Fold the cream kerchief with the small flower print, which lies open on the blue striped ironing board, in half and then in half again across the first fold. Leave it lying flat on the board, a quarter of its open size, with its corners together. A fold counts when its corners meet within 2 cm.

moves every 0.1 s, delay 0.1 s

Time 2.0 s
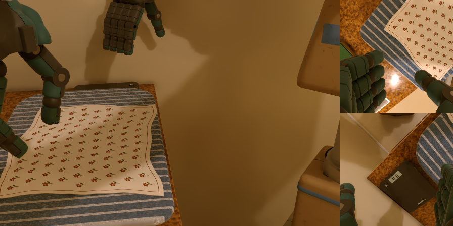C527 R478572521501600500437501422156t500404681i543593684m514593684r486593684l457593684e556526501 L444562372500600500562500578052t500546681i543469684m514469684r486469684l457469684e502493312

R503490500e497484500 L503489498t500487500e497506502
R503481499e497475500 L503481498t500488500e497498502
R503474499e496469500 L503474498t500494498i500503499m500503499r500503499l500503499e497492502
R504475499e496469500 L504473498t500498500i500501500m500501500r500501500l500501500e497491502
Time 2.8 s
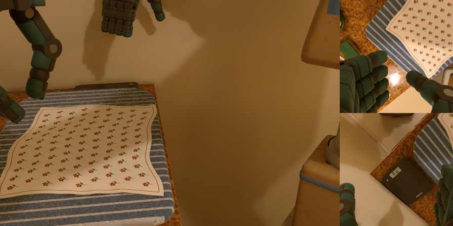C527 R478559521501600500437501422156t500404681i543593684m514593684r486593684l457593684e556513501 L444548372500600500562500578030t500530680i543475683m514475683r486475683l457475683e502480312

Lt500500501i500498501m500498501r500498501l500498501
hold
Li500499501m500499501r500499501l500499501
hold
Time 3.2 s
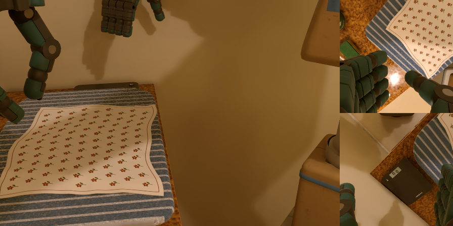C527 R478559521501600500437501422156t500404681i543593684m514593684r486593684l457593684e556513501 L444549372500600500562500578032t500530680i543473684m514473684r486473684l457473684e502480312

L504497500501500500500
L506499503502501499500
L509502508504502499500
L512504513507503498500
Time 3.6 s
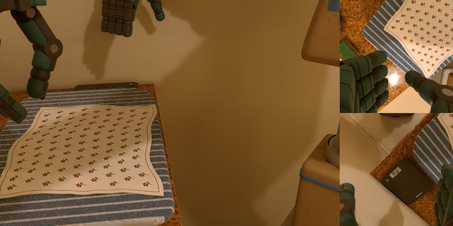C527 R478559521501600500437501422156t500404681i543593684m514593684r486593684l457593684e556513501 L445550374502600503563497578032t500530681i543473684m514473684r486473684l457473684e502481312

L515505517510504497500
L518505522512504496500
L521505527514504495500
L523505531517504494500
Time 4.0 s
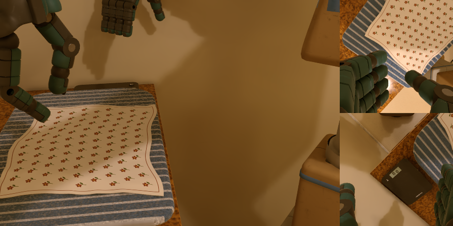C527 R478559521501600500437501422156t500404681i543593684m514593684r486593684l457593684e556513501 L453553387510597522567477570032t500530681i543473684m514473684r486473684l457473684e503483311

L525503534519503494500
L527499536521502494500
L527495538523501493500
L526491539524498493500
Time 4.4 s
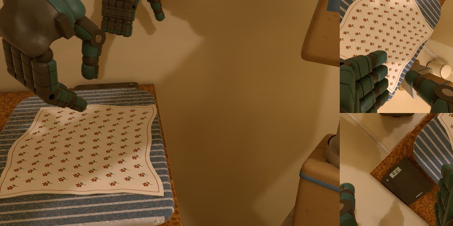C527 R478559521501600500437501422156t500404681i543593684m514593684r486593684l457593684e556513501 L463554404519584551565450557032t500530681i543473684m514473684r486473684l457473684e506486309

L523487539525495493500
L518483537526493493500
L512480534526490493500
L505479529525485493500
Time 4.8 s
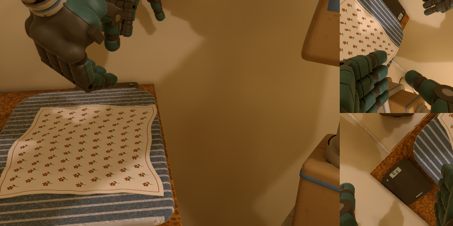C527 R478559521501600500437501422156t500404681i543593684m514593684r486593684l457593684e556513501 L468548419519562576555429543032t500530681i543473684m514473684r486473684l457473684e509489306

L497479522523481493500
L490482514520478492500
L482488505517475491500
L475495496514472490500
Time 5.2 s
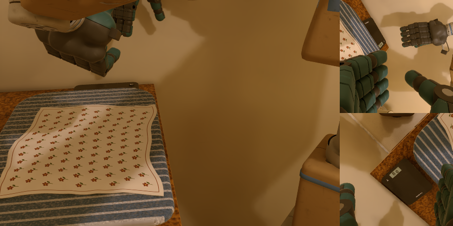C527 R478559521501600500437501422156t500404681i543593684m514593684r486593684l457593684e556513501 L463541427497535594534412534032t500530681i543473684m514473684r486473684l457473684e514492303

L470502488510470489500
L467507481506469488500
L464510477503468486500
L463509476502468483500
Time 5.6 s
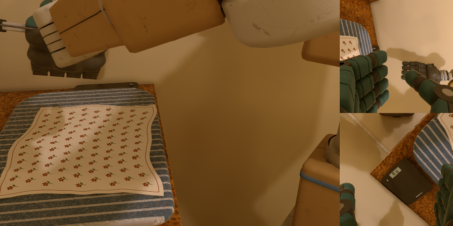C527 R478559521501600500437501422156t500404681i543593684m514593684r486593684l457593684e556513501 L444546419457530585497405532032t500530681i543473684m514473684r486473684l457473684e520496300

L464505477502469482500
L469502478501470482500
L476504479501472480500
L484507479500474479500
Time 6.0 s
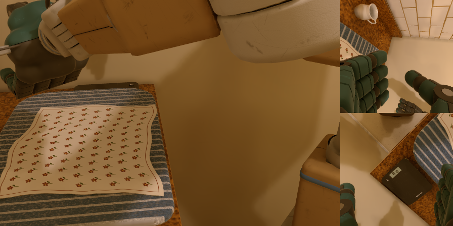C527 R478559521501600500437501422156t500404681i543593684m514593684r486593684l457593684e556513501 L431549411437542566463410522032t500530681i543473684m514473684r486473684l457473684e518497301

L493510480499476479500
L503513481497479478500
L511515482496481477500
L519514484495483477500
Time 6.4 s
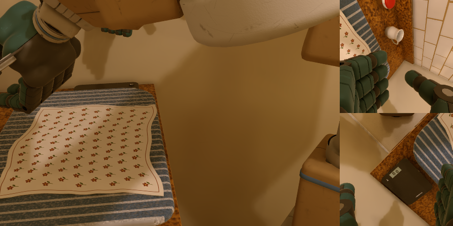C527 R478559521501600500437501422156t500404681i543593684m514593684r486593684l457593684e556513501 L430557403437565543431428507032t500530681i543473684m514473684r486473684l457473684e514496304

L525513485494486478500
L529511486493488479500
L533509487493490479500
L535505488493492480500
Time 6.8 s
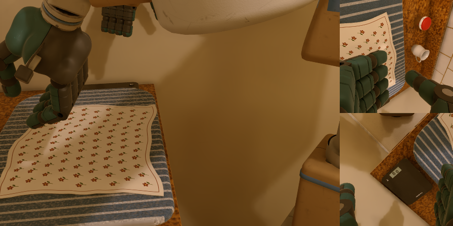C527 R478559521501600500437501422156t500404681i543593684m514593684r486593684l457593684e556513501 L444564396458587524410458496032t500530681i543473684m514473684r486473684l457473684e510495306

L536502488492493482500
L535500488492495483500
L534498489493496484500
L532495489493497485500
